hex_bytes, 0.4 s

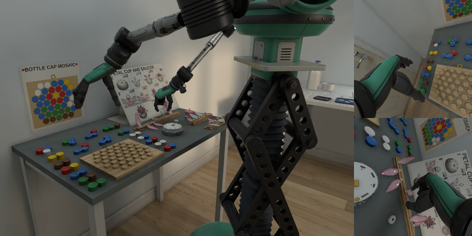R -70 396 1295, -3 94 33, -100 0 -9, 24, tips 15 20 125, 15 74 126, 6 44 74, -10 40 66, -21 39 60. L -250 230 814, 0 100 0, 99 0 11, 96, tips 15 12 123, 21 -106 124, 4 -106 125, -13 -107 122, -28 -104 102. Base. Camera 476, 0 32 95, 100 -1 0

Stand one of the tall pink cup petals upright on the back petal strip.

8747F9805900AD4CFAC0A800800800800800800800800800800800800800800800800800800800800800000800800800800800800800800800800800800800800800800800800
